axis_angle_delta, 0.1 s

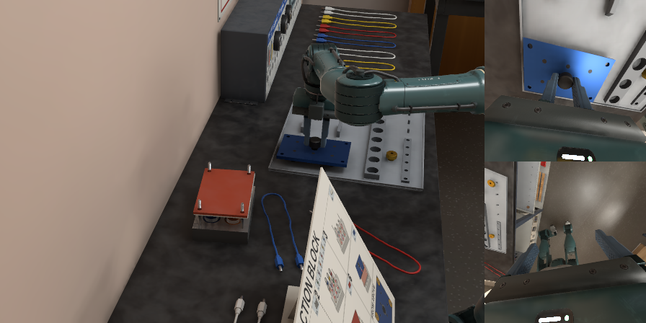R 382 -165 327, 0 0 -100, 0 -100 0, 110. L 416 459 55, 1 0 -100, -55 -83 0, 28. Base. Camera -882 1143 889, 79 -31 -52, -35 -94 2

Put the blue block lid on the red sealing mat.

right position: 0.0 0.0 0.0
left position: -0.2 0.2 1.5; rotation: 0.00 0.01 -1.00 1.5; gripper: 1.8
base: 0.0 0.0 0.0
